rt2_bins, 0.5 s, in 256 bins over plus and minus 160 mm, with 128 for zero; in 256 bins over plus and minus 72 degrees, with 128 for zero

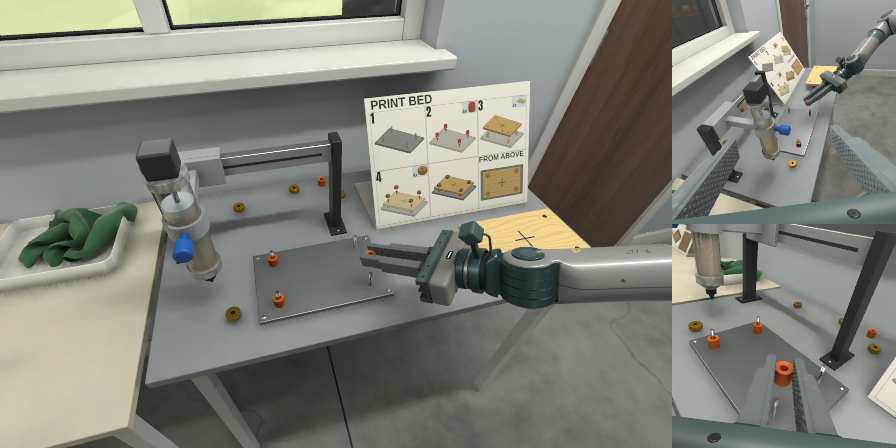R 514 -183 96, 66 66 -37, 71 -71 0, 20. L 402 310 391, 37 -82 -44, -91 -41 0, 110. Base. Head -14 44. Camera 132 -20 573, 70 -17 -69, -24 -97 0

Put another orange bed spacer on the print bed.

0 127 128 124 129 128 128 255 128 128 128 128 128 128 36 128 128 128 128 128
